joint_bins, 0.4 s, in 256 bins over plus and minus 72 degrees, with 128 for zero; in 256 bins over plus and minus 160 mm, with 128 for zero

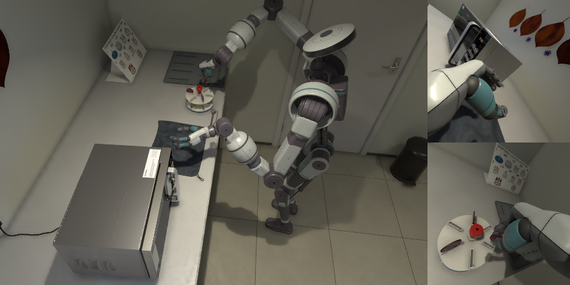R joints 128 30 -118 110 67 -73 102, 709 -54 156, 0 0 -100, 96 -30 0, 0, tips 21 48 153, 34 67 155, 9 68 154. L joints 22 12 16 131 -19 -69 101, 648 483 189, 97 0 -26, 0 -100 0, 56, tips 21 -20 153, 34 -96 154, 9 -96 154. Torso joints 539. Base. Camera 40 1543 1439, 24 -64 -73, -93 -37 2

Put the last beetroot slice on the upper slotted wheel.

125 126 128 127 126 127 131 0 128 128 128 128 128 128 128 128 128 128 128 129 128 129 128 128 120 128 128 128 128 128 128 128 128 128 128 128 128 128
